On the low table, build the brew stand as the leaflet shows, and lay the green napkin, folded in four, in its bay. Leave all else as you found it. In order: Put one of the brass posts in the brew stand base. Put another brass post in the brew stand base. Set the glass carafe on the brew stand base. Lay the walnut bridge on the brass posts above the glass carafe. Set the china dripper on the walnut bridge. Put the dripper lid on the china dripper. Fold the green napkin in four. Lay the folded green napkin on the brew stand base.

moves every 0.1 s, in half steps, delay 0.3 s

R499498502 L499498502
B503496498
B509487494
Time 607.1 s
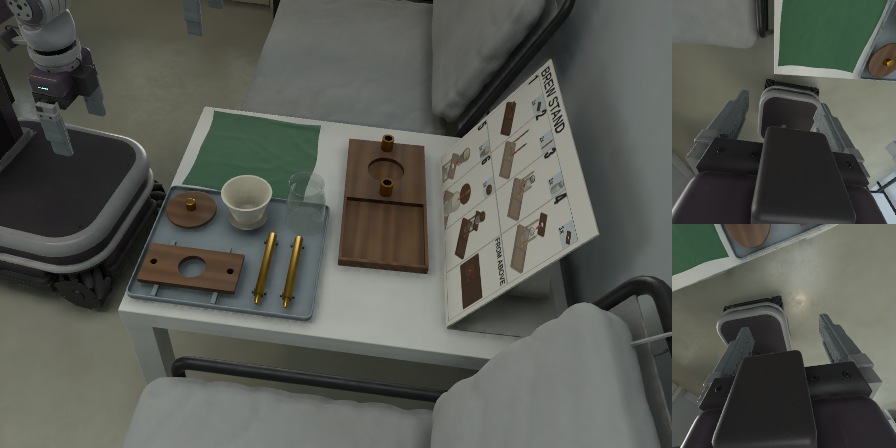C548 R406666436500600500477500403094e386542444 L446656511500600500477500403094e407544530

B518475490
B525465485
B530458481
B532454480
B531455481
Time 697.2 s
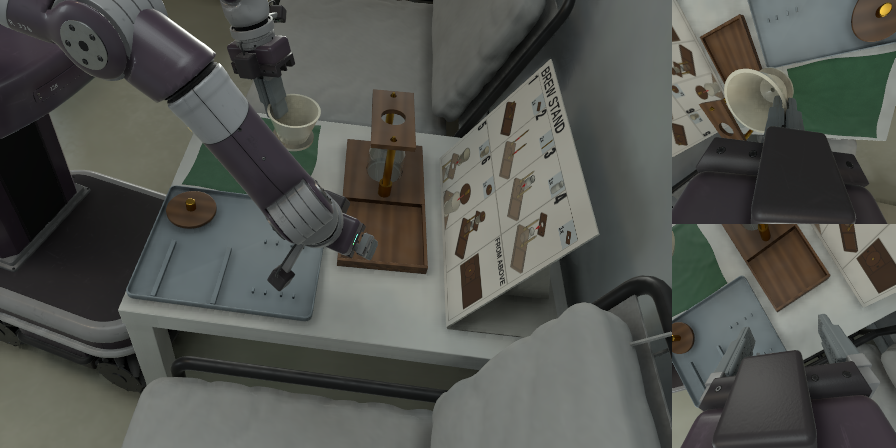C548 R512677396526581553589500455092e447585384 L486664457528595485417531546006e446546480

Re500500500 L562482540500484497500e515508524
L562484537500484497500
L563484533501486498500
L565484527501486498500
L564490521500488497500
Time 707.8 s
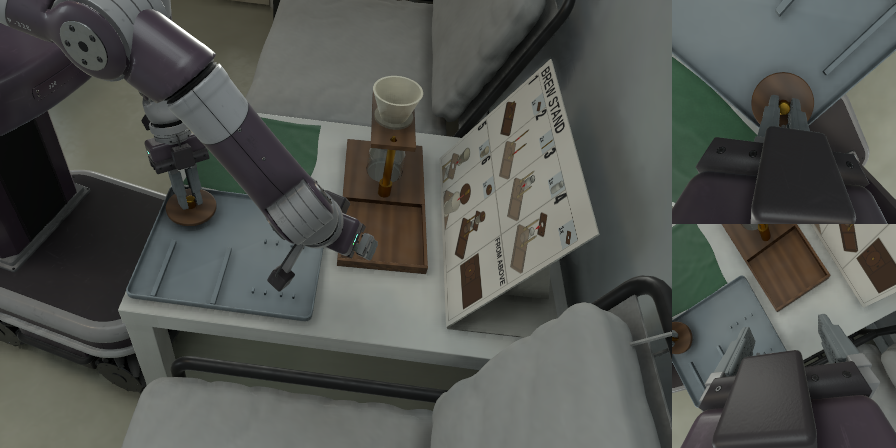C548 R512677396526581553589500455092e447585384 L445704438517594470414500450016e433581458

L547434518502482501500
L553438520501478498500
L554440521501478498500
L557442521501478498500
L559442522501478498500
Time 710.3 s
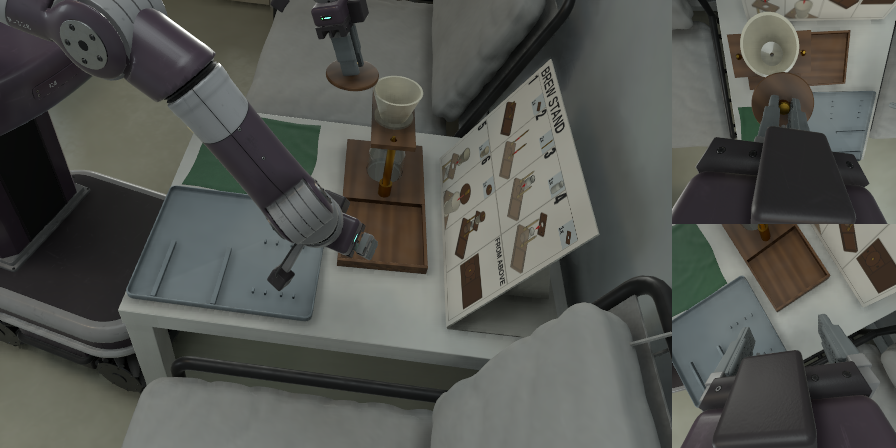C548 R512677396527581552589500455092e447585384 L518650468532594490472500404016e451545488

L544516501500498497500
L531516499500498497500
L517512498
L507504498
hold
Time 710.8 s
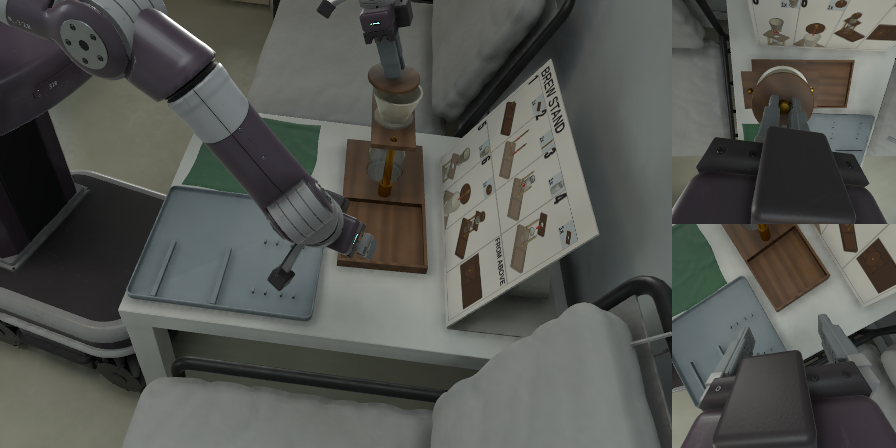C548 R512677396527581552589500455092e447585384 L536653470533594492477500403016e464555487

hold
hold
L497498500
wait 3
L497500500
L497502500
L497504500
L497506500
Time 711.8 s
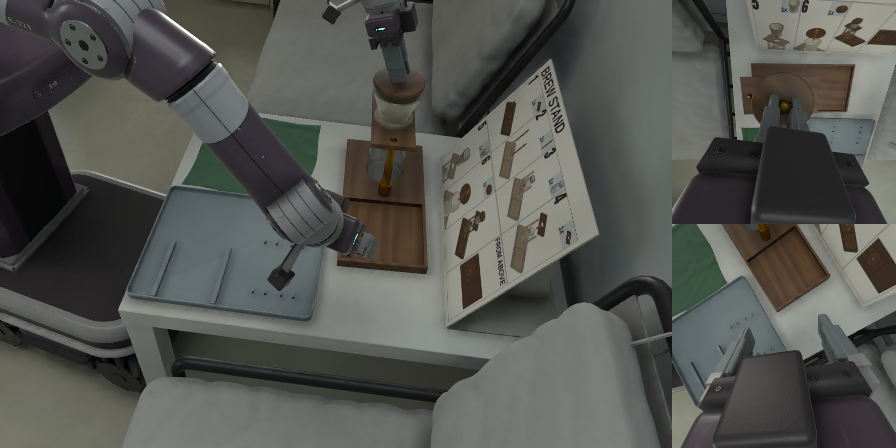C548 R512677396526581552589500455092e447585384 L537654470533594492477500403016e465556487

L497506500
L497506500
L497506500
hold
hold
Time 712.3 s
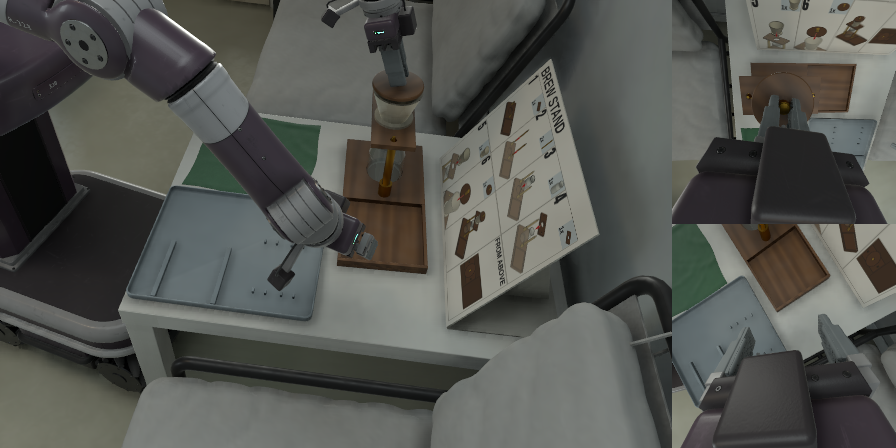C548 R512677396526581552589500455092e447585384 L536656470533594492477500403016e465557487

L497498500
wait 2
L497500500
L497502500
L499502502
L499502502
hold
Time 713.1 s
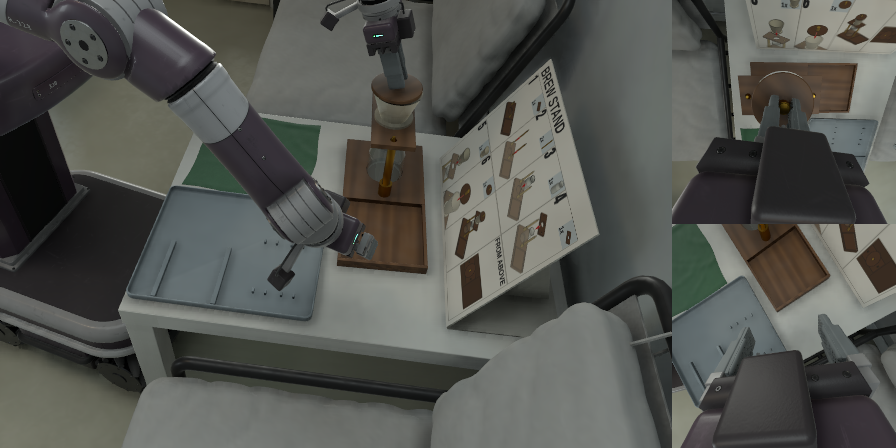C548 R512677396526581552589500455092e447585384 L536657470533594492477500403016e465557487

hold
hold
L498500499
L498502499
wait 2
L499502502500500500524
hold
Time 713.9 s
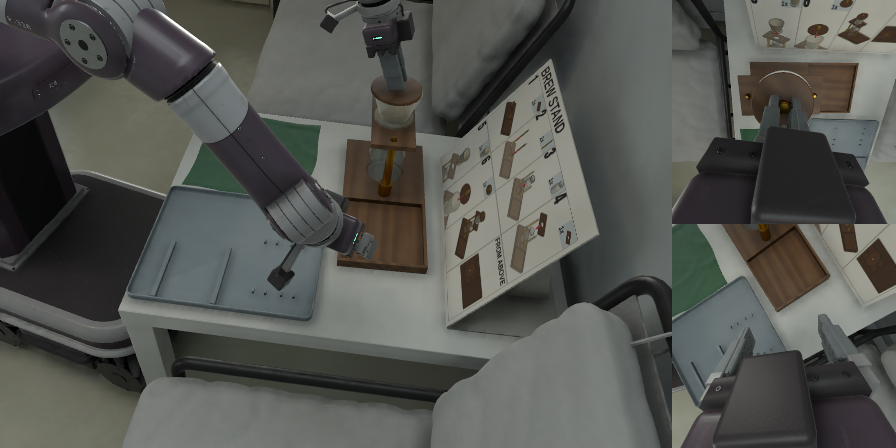C548 R512677396526581552589500455092e447585384 L536658470534594492477500403016e466558487

hold
hold
L498500499500500500504
hold
hold
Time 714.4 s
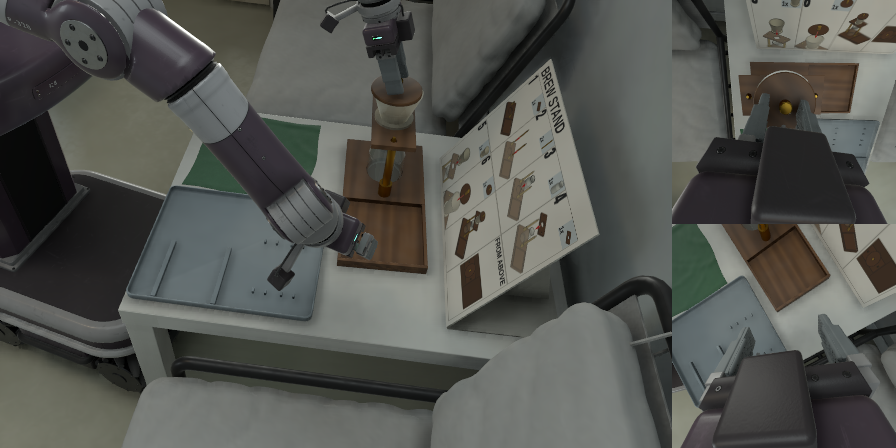C548 R512677396526581552589500455092e447585384 L536658470534594492477500403040e466558487

hold
R488500509496498499500 L494484501
R480502520490498500495 L485466503
R472502529487496500500 L464456510
R466504534483494502495 L447460517500502500500
R464506538482494501500 L445480523503510502500
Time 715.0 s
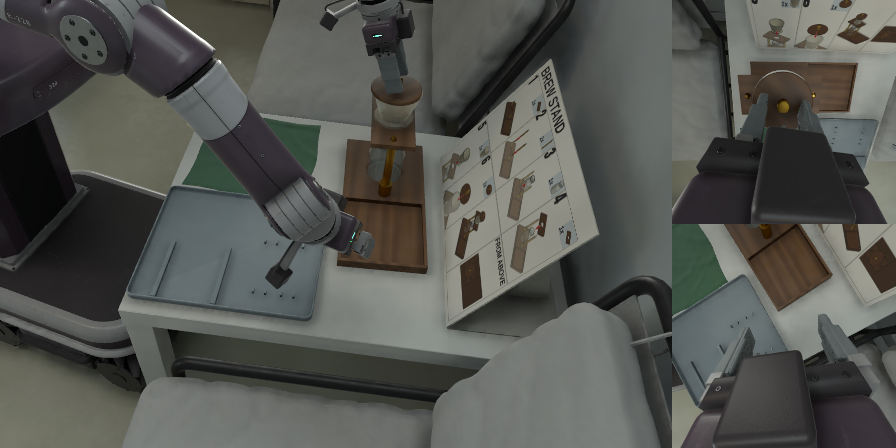C548 R510677398526583550590498456087e447582386 L535655470533594492477500403044e464555487

R465508539480494500496 L448502525506518505500
R465506539482494501500 L454520528508526506500
R464504538482494501495 L457530530510530507500
R466506537482494501500 L458532528511530506500
R469506537480494503496 L457532527511530506500
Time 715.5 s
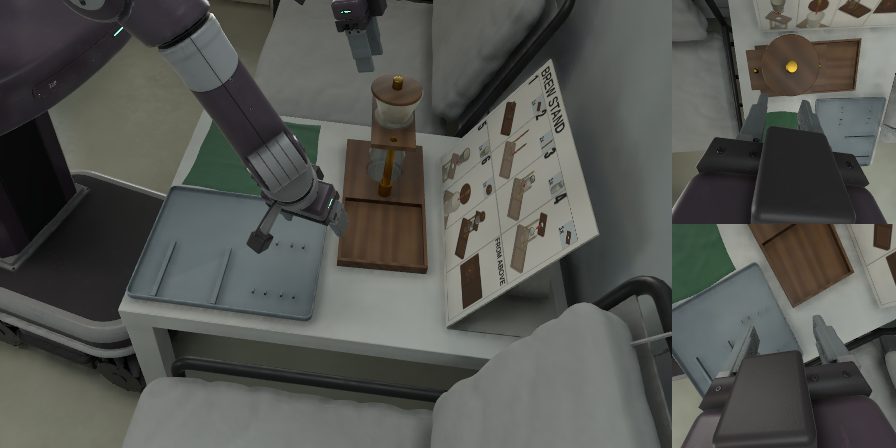C548 R501679408524590536592491462078e445573396 L521652476530595492464503407044e455548491

R468508538482494504500 L457532527511532506500
R468510541486494505496 L457534527511532506500
R469512544489492504500 L457534527511532506500
R469514544490492507497 L457532527511532506500
R470516545491494508500 L458532528511530506500
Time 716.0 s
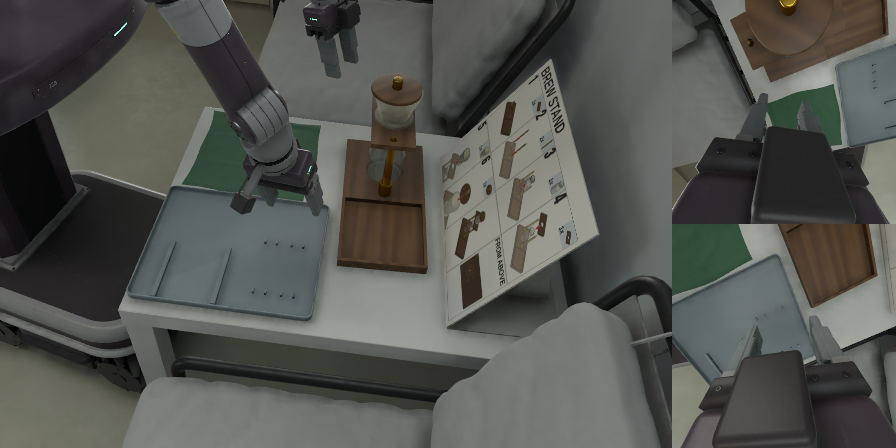C548 R492682419520596522594488469065e443568408 L509662484523597493438509422044e455549494

R470516545492494507496 L457534530511530506500
R468514546491492508500 L458534528511532506500
R468514546491492508497 L457534527510532507500
R470514545492492507500 L457538523508530506500
R472514547492494507496 L460540520505532506500
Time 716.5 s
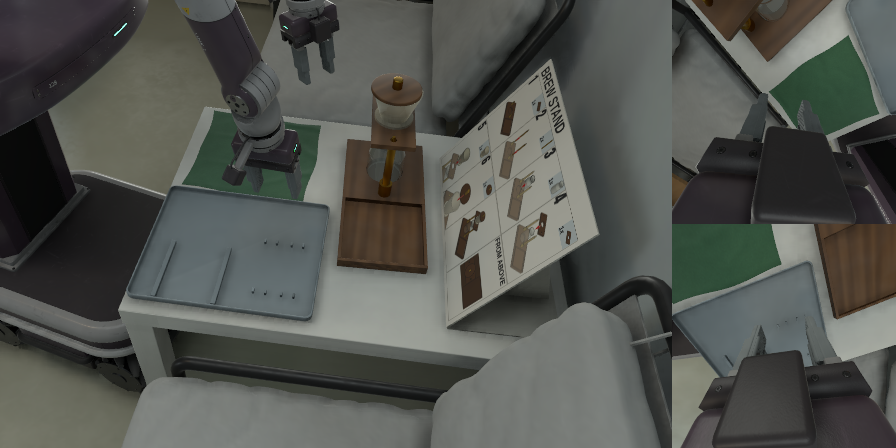C548 R484686431512598514597491476058e445568420 L498671492516599497416511446044e456553497

R470516545490494507500 L463540519505532506500
R470516545490492507497 L464540520504532505500
R472516544492494507500 L461538521502532507500
R474516543492494507500 L461536521502532507500
R475522539494494505500 L460538520505532506500
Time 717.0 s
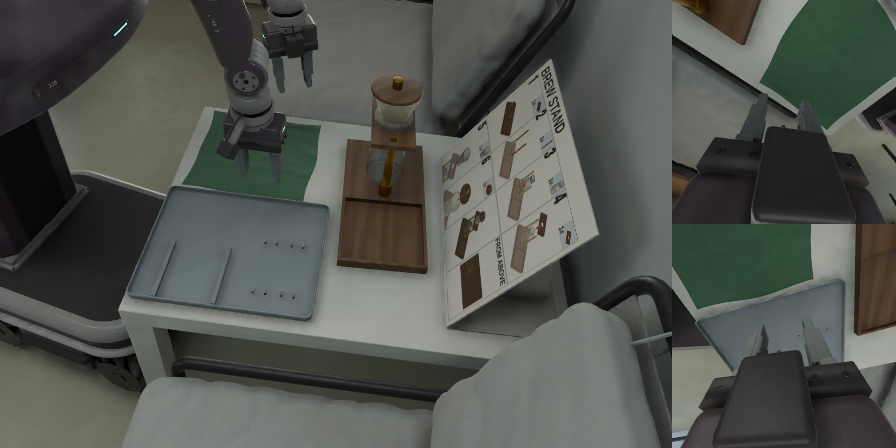C548 R476691444505600505599496484048e445570433 L487683498508600498403508476044e459560500

R480528533498496503497 L461538518505532506500
R484538528 L464544518504528505500
R485542526500500500500e502522514 L468548516502524504500e504546511
R489540521 L478552509500514503500
R489536517 L486550505502504501500
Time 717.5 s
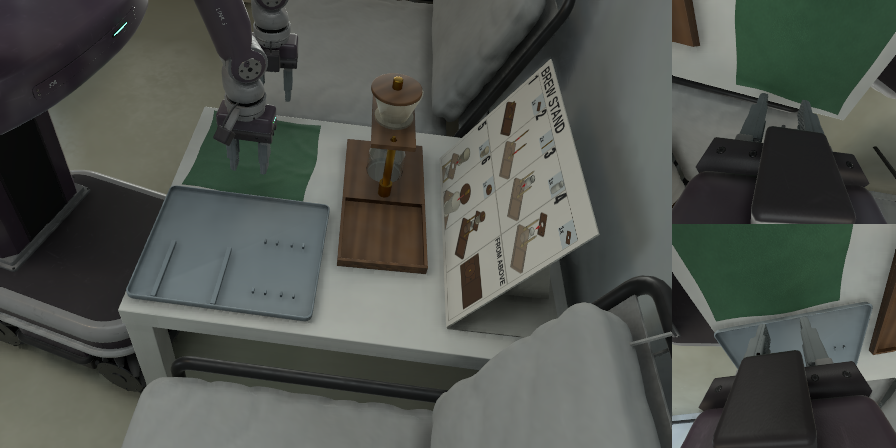C548 R470698454500600500599500488045e444576441 L478693503502600499400502503044e460567502

R492528514 L490542503
R493518510 L493530500
R496508505 L496514499
hold
hold
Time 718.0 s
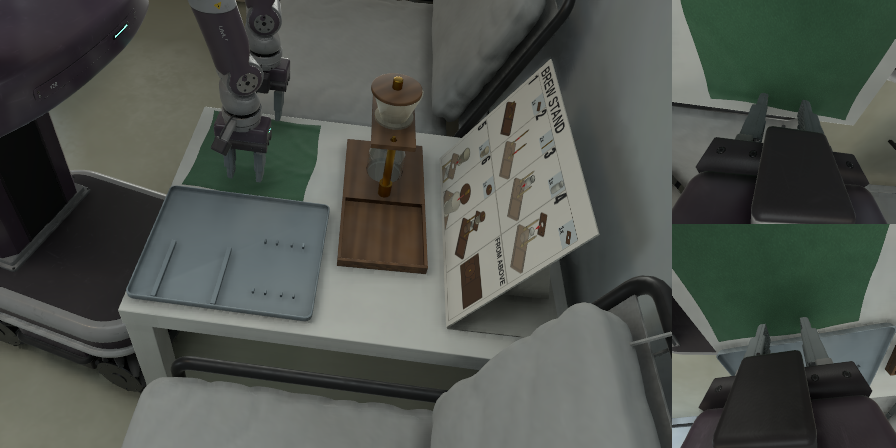C548 R468708459500600500599500488045e444586447 L473708505499600500401499512044e464581504

hold
hold
L498498499
hold
R500498497
hold
R498498499
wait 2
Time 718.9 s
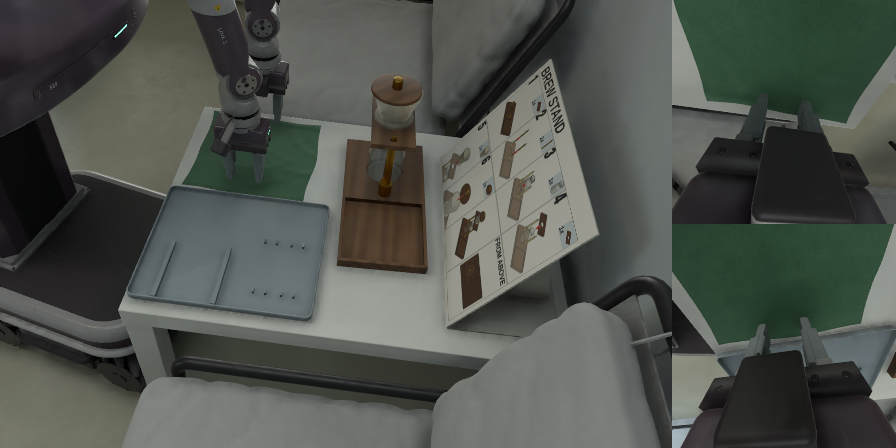C548 R468708459500600500599500488045e445586447 L473708505500600500401500512044e464582504

R498502499 L500502500
R498506499 L500506500
R500510500 L498510499e510512503
R500514500 L497514500e516514502
R498516499 L497516500e519516502
R498514499 L498514499
R498510499 L500508500
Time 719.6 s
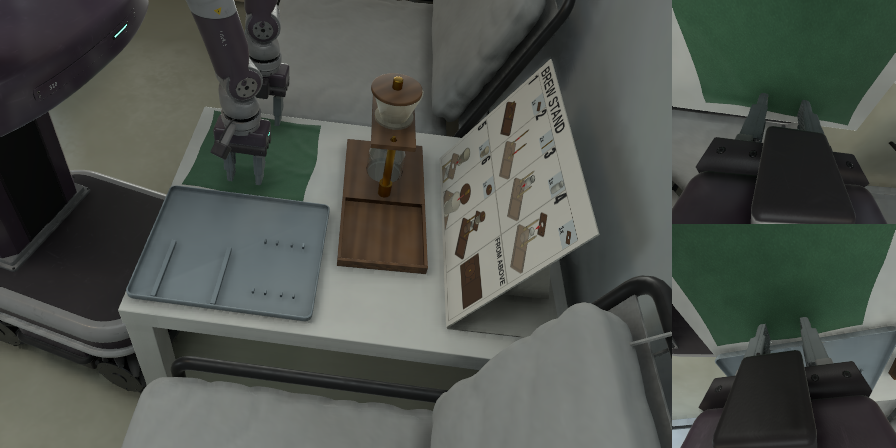C548 R468710459500600500599500488045e445589447 L473710505499600500401499512044e467584504

R496506499 L500504500
L498502499e506504502
Le504502501
hold
hold
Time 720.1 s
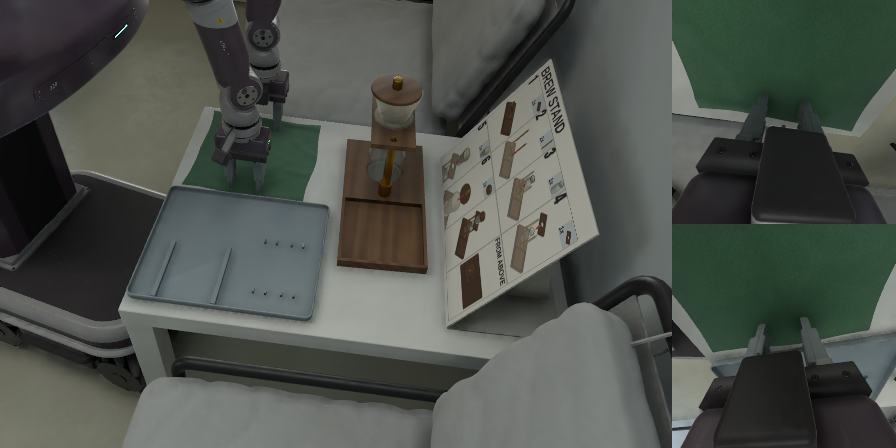C548 R467714459500600500599500488045e445591448 L473714505500600500401500512044e469587505

R500500500
R500502500
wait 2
R500502500500500500494 L498500499500500500495
R500502500500500500490 L498502499500500500490
hold
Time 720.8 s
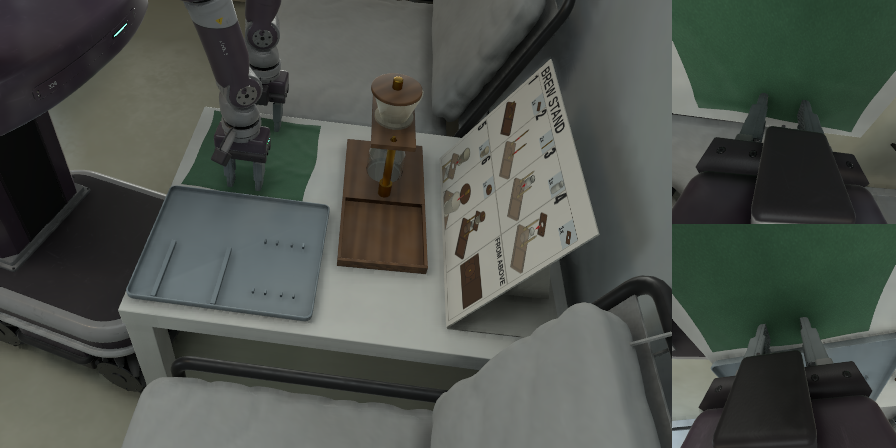C548 R467714459500600500599500488045e445591448 L473714505500600500401500512044e469587504

R498502499500500500497
L497502500500500500497
L497502500500500500490
hold
L500502500500500500509
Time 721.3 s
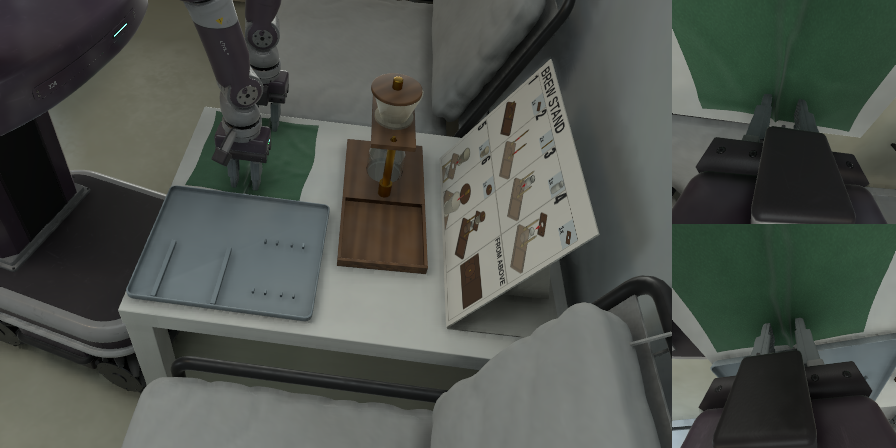C548 R468714459500600500599500488032e445591448 L473714505500600500401500512032e469587504

hold
R498502499500500500505
hold
R498502499500500500492 L498502499500500500495
hold
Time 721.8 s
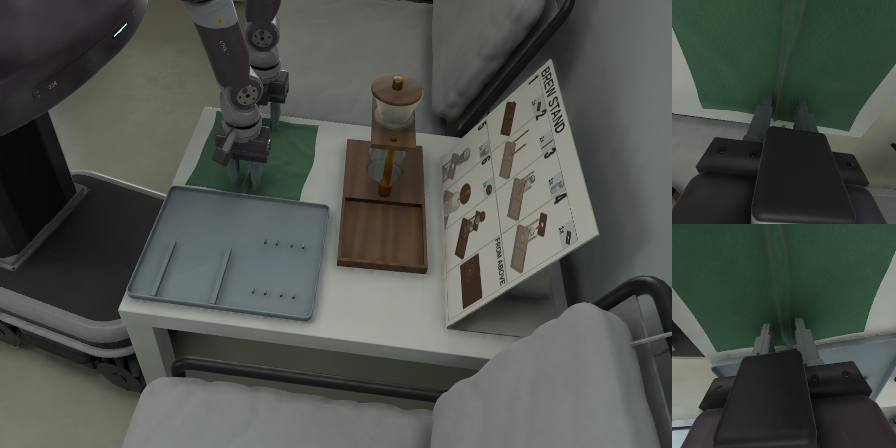C548 R468714459500600500599500488037e445591448 L473714505500600500401500512034e469587505

hold
hold
R498502499500500500495 L497502500500500500495
hold
R496502499500500500495 L498502499500500500495
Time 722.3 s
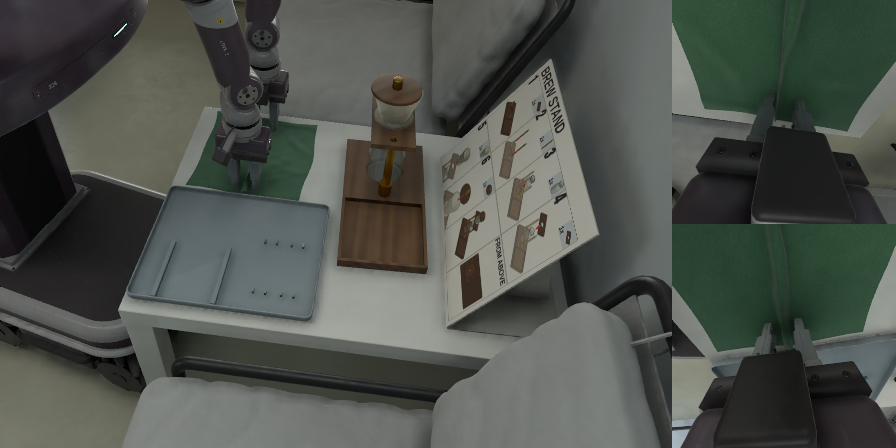C548 R468714459500600500599500488029e445591448 L473714505500600500401500512029e469587504

hold
R498502499
hold
hold
R498502499500500500495 L498502499500500500495
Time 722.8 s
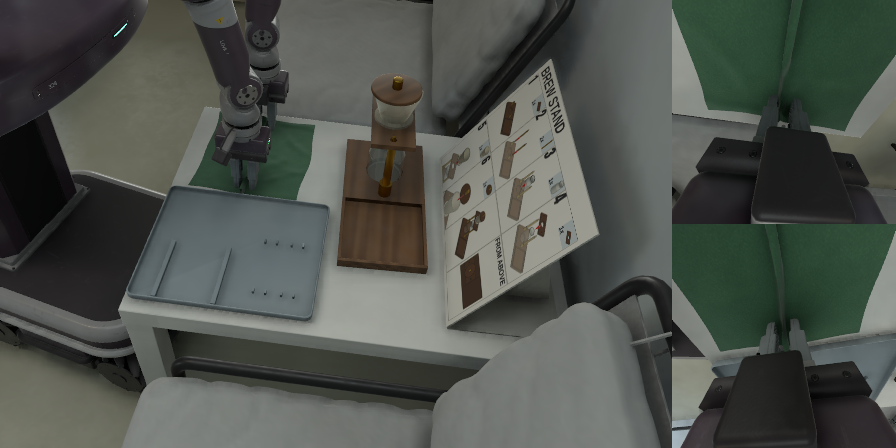C548 R468714459500600500599500488019e445591448 L473714505500600500401500512019e469587504

hold
hold
hold
R498502499500500500496 L497502500500500500495
hold
R497502498500500500497
